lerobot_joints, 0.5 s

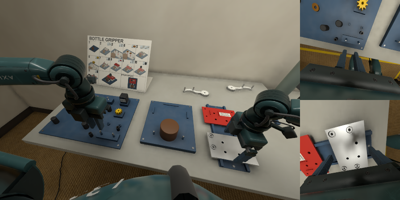R joints 95 59 -105 120 -94 79 -30, 387 -240 862, 1 0 -100, -100 -2 -1, 110. L joints 123 68 -120 136 -82 82 -115, 314 251 938, 1 0 -100, 2 -100 0, 22. Torso joints 344. Base. Head 12 42. Camera 111 17 1279, 73 15 -67, 21 -98 0
{"right_j1.pos": 94.8, "right_j2.pos": 59.4, "right_j3.pos": -105.5, "right_j4.pos": 120.0, "right_j5.pos": -94.1, "right_j6.pos": 78.9, "right_j7.pos": -30.4, "right_grip.pos": 100, "left_j1.pos": 123.0, "left_j2.pos": 68.2, "left_j3.pos": -119.9, "left_j4.pos": 136.2, "left_j5.pos": -81.6, "left_j6.pos": 82.3, "left_j7.pos": -114.7, "left_grip.pos": 20, "t1.pos": 344.2, "forward.pos": 0.0, "left.pos": 0.0, "turn_left.pos": 0.0, "pan.pos": 12.0, "tilt.pos": 42.0}

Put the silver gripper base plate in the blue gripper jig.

{"right_j1.pos": 93.3, "right_j2.pos": 59.4, "right_j3.pos": -106.1, "right_j4.pos": 119.6, "right_j5.pos": -95.6, "right_j6.pos": 77.7, "right_j7.pos": -30.3, "right_grip.pos": 100, "left_j1.pos": 123.0, "left_j2.pos": 68.2, "left_j3.pos": -119.9, "left_j4.pos": 136.2, "left_j5.pos": -81.6, "left_j6.pos": 82.3, "left_j7.pos": -114.7, "left_grip.pos": 20, "t1.pos": 344.3, "forward.pos": -0.2, "left.pos": 0.2, "turn_left.pos": 0.0, "pan.pos": 12.0, "tilt.pos": 42.0}
